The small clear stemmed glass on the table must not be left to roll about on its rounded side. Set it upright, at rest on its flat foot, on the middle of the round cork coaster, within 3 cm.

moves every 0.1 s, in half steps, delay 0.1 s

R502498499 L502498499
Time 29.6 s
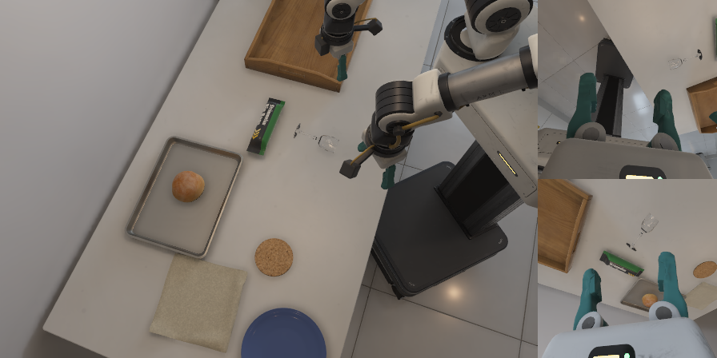C566 R525707415500600500542500409072e575595413 L539688339500600500457500590072e608597334

R504508494501506502500
R506522484499514503500
R512542473500526504500
R513558461501534506500
R513572457501540506500
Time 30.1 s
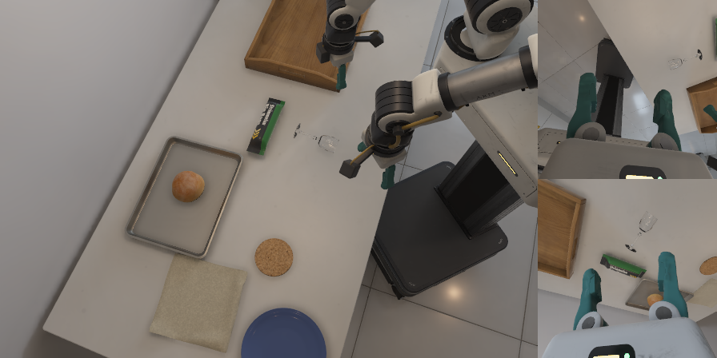C566 R526715411498600500528501404072e570597411 L539688339500600500457500590072e608598334

R514576454499542507500
R511576457500542509500
R512578459500542509500
R509580463500540509500
R509580467500540509500
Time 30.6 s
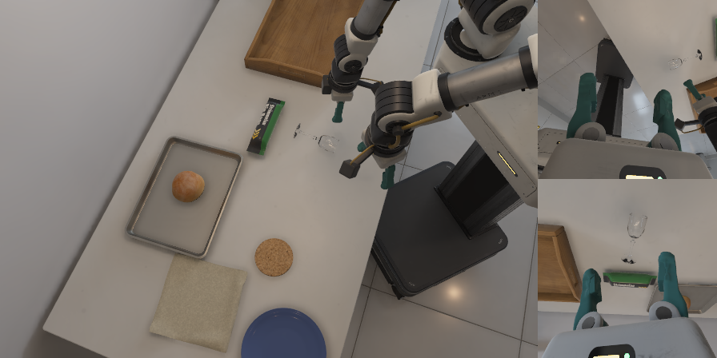C566 R528734400493600502494502400072e556608400 L539688339500600500457500590072e608597334

R504582471500542509500
R501580479500542509500
R500568487499538507500
R499548494499532507500
R499524498498520505500 L504498500
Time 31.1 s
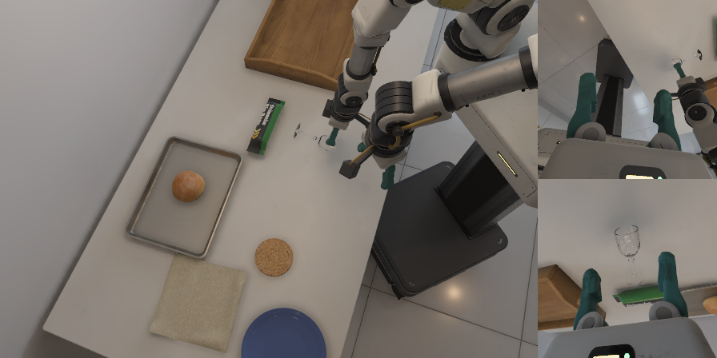C566 R528752396488599506462501408072e545623392 L539688339500600500457500590072e608597334

hold
R503500501
hold
hold
hold
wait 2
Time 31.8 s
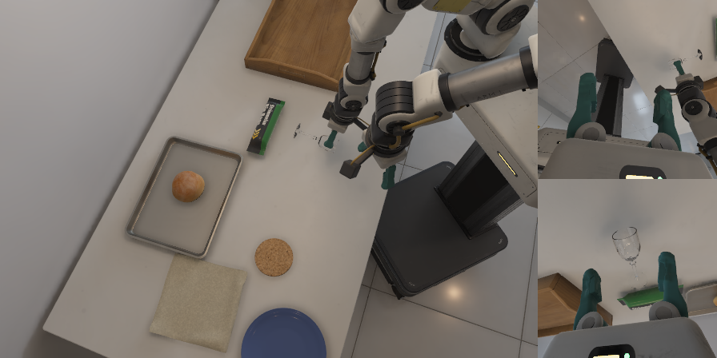C566 R528754396487599505458500409072e544625392 L539688339500600500457500590072e608597334

R504496498
hold
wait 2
R499514503
R495532504503502501500
R494554505
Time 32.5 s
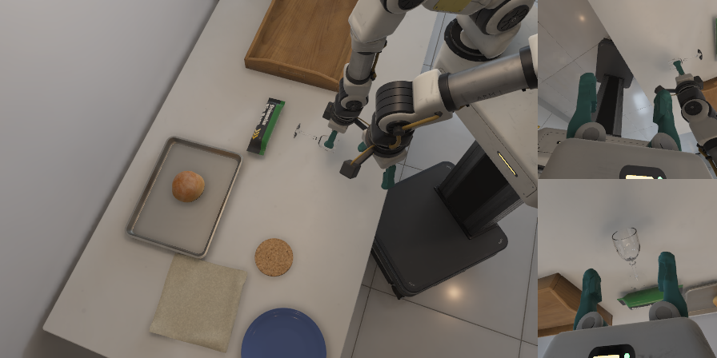C566 R528755396487599506458500409072e543627392 L539688339500600500457500590072e608597334

R493568503
R494566505
R495554504
R497534503
R498522501
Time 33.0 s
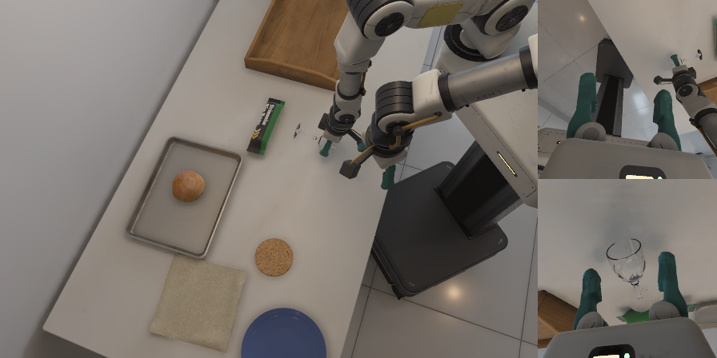C566 R526770397487599507458501409072e537641392 L539688339500600500457500590072e608597334

hold
R502502499
hold
R503498501500500500462
hold
hold
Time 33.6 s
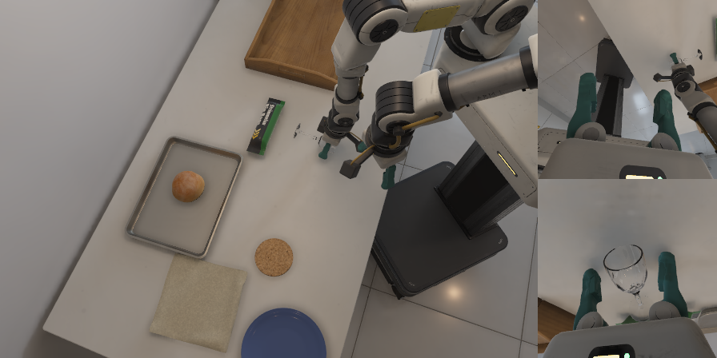C566 R526772397487599507458501409072e537642392 L539688339500600500457500590072e608597334

hold
R502498499
hold
hold
R502498499500500500492
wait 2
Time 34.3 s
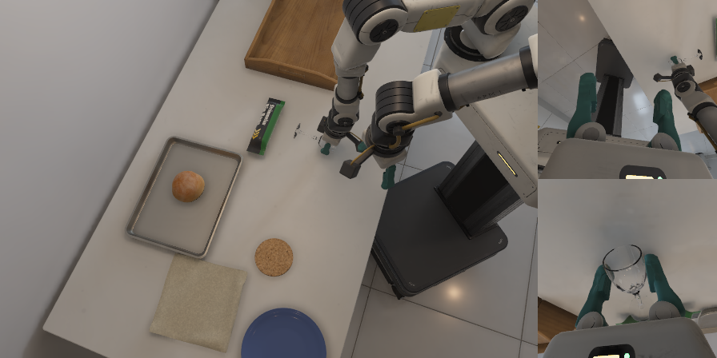C566 R526772397487599507458501409040e537642392 L539688339500600500457500590072e608597334

hold
hold
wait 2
Re496502511
hold
R503488501
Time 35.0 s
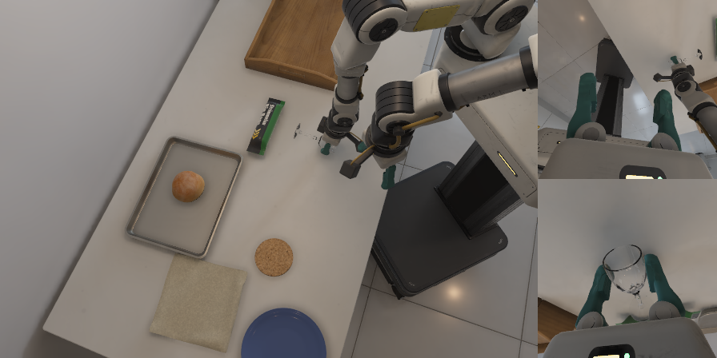C566 R525772397487599507458501409039e536642393 L539688339500600500457500590072e608597334

R502476499497500499500
R501458497492504497500
R502444495486510493500
R499442487478516490500
R494448477473520488500
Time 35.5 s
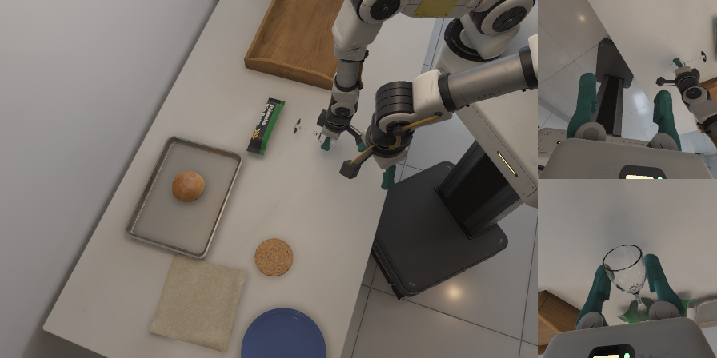C566 R525762396491600499452495412039e537633401 L539688339500600500457500590072e608597334

R484460461468522488500
R478468448467522487500
R474472439465522487500
R471474434465522487500
R469474428465524487500
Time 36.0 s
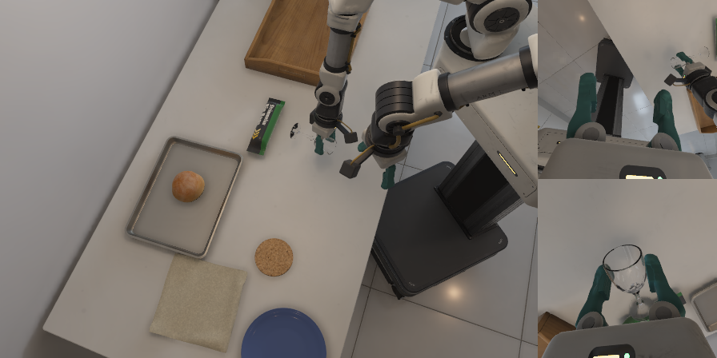C566 R520755384499597474436479426039e537630416 L539688339500600500457500590072e608597334

R469474428465524486500
R471474428465524486500
R469474428465524487500
R469476428467522487500
R467478429465522487500
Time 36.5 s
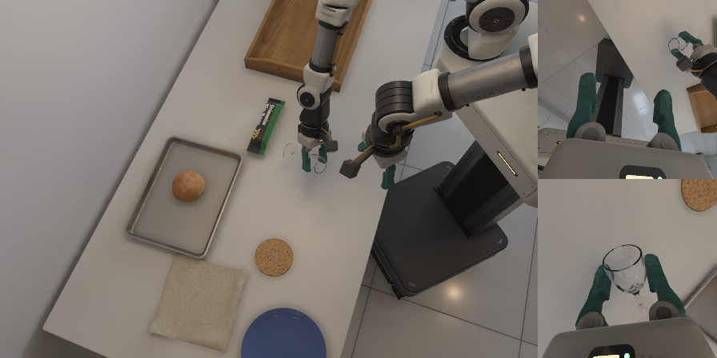C566 R512749367503586449420471447039e536636423 L539688339500600500457500590072e608597334

R467478429465524487500
R468478431465524487500e491546518
R470478430465524487500e491550513
R469480428465524487500e491558513
R467482429467524487500e492562512
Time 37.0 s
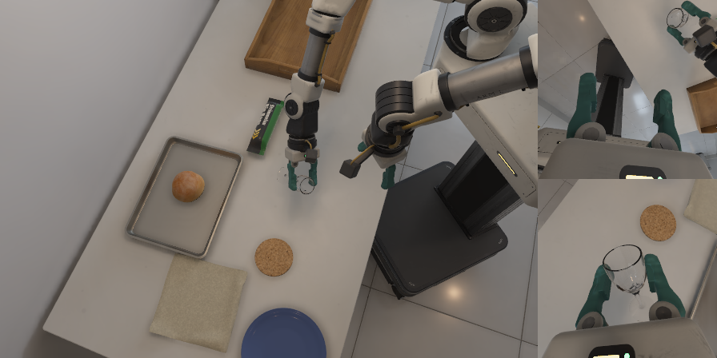C566 R504745350500568427409469472039e533647426 L539688339500600500457500590072e608597334

R468482431467524487500
R468484431465524487500
R468484431465524487500
R467486434468524488500
R469486433468524488500
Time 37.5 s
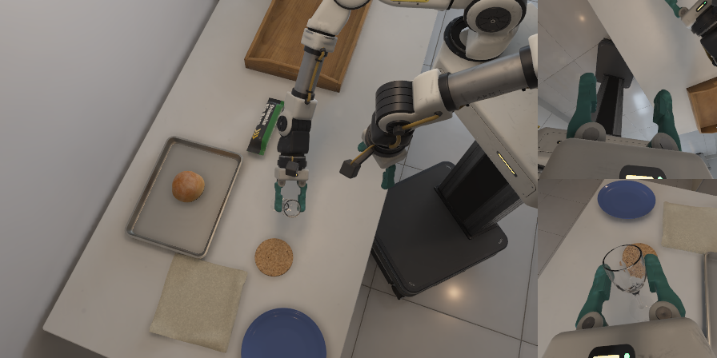C566 R496741334491547412403476497039e533663427 L539688339500600500457500590072e608597334

R469490433467526487500
R470496437467526487500
R472506445467524487500
R476516454465524487500
R482522462468524488500
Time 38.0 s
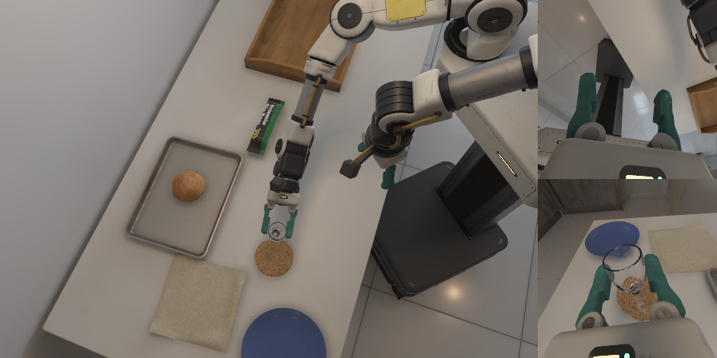C566 R488741319478524405403490520039e535682420 L539688339500600500457500590072e608597334

R487526471471522489500
R492522484479516492500
R498516492489510494500
R500508496494506496500
hold
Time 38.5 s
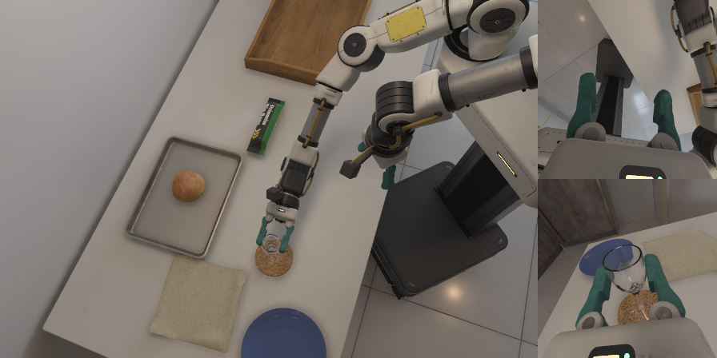C566 R486746315468511406405500533039e540693414 L539688339500600500457500590072e608597334

hold
hold
R504498500
Re494486492
Re488476484
Re486472480
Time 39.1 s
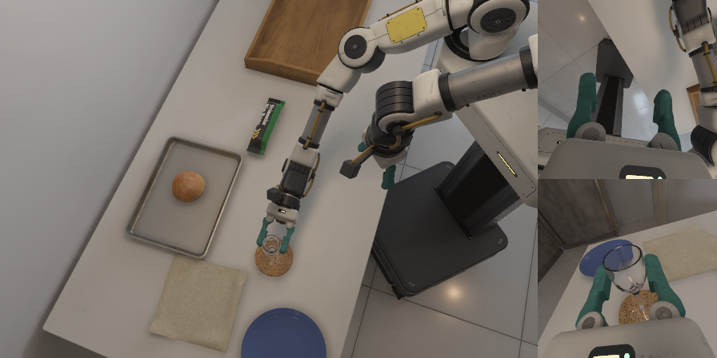C566 R486746315467510406406500533039e540691413 L539688339500600500457500590072e608597334

R502500499e489480481
R502504499
R502508499
R504510498
R503508501
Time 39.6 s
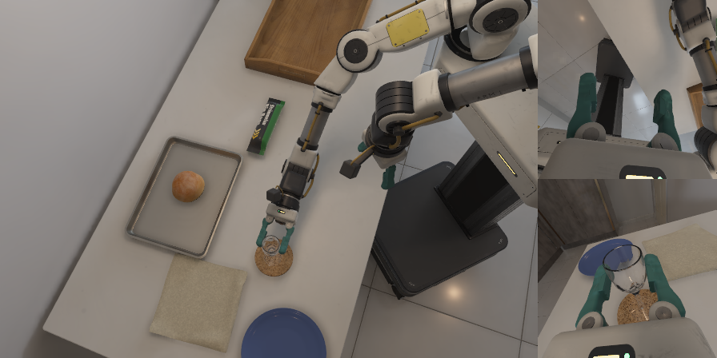C566 R486747315467510406406500533039e538689410 L539688339500600500457500590072e608597334

R503508501
R503508501
R502508499
R502508499
R503498501
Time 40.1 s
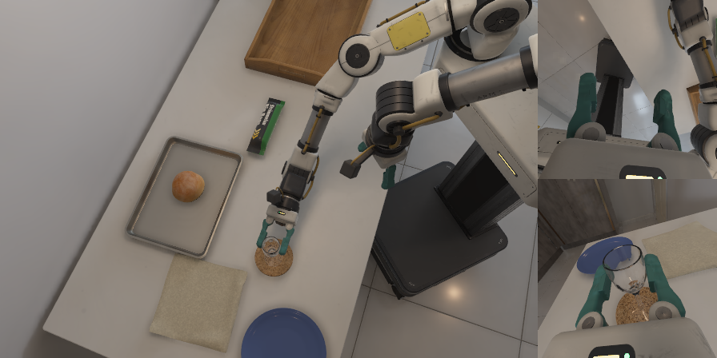C566 R486749315467509406406500533039e539691408 L539688339500600500457500590072e608597334

hold
hold
hold
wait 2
R502498499501500502532
hold
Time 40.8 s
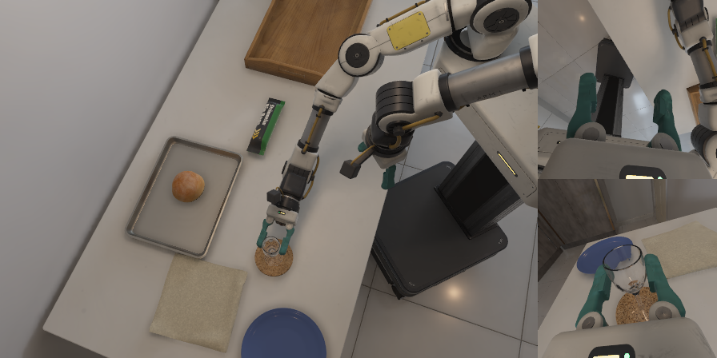C566 R486749315467510406406500533039e539691409 L539688339500600500457500590072e608597334

hold
R503498501500500500500
hold
hold
hold
hold
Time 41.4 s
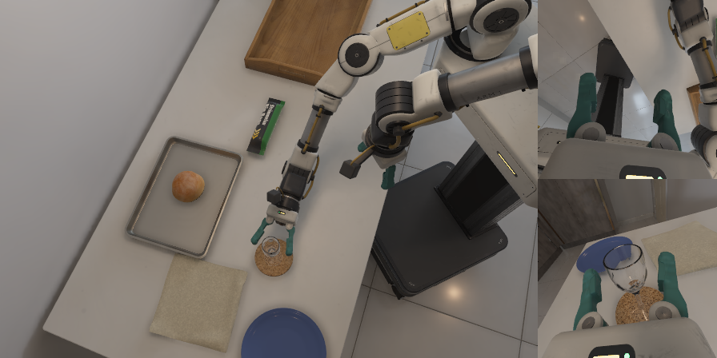C566 R486749315467510406406500533071e539691409 L539688339500600500457500590072e608597334

R505496506
R511494519
R518484543
R526466570
R530444583
R528422575
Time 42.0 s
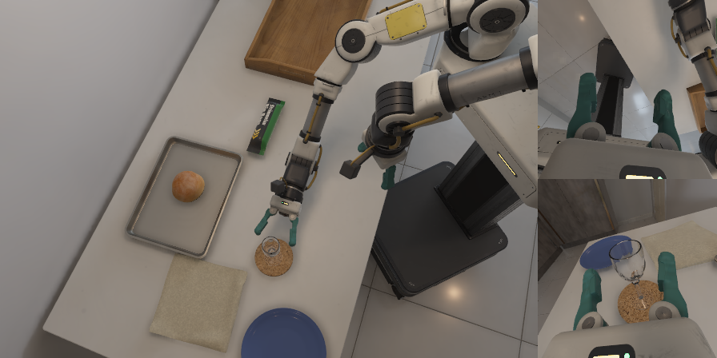C566 R489745325467510406406500534071e538686425 L539688339500600500457500590072e608597334

R523418555
R514430531
R509454514
hold
hold
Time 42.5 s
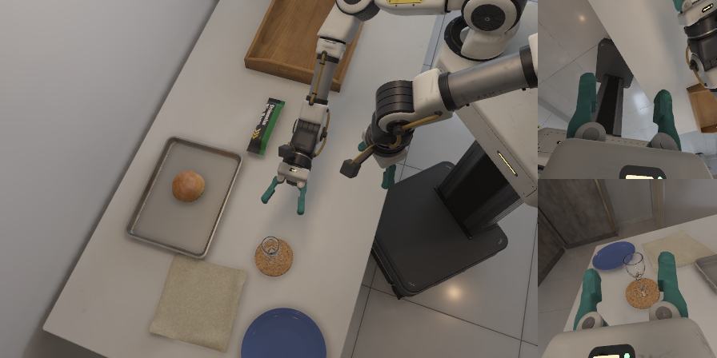C566 R493731335467510406406500533071e539677439 L539688339500600500457500590072e608597334

R502496499
hold
hold
hold
hold
